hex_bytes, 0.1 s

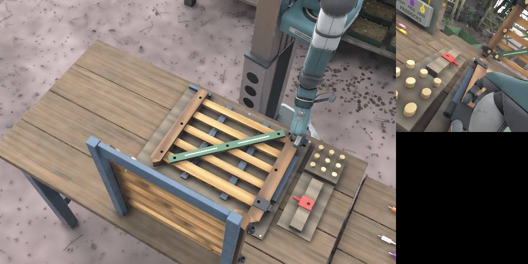R 367 1323 786, 18 98 -11, -50 0 -86, 21, tips 17 22 107, 17 72 108, 6 45 63. Base. Camera 1397, 0 85 53, 100 0 0

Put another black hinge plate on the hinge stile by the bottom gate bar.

7CD7FF8727EF7E2801EFA800800800800800800800800800800800800
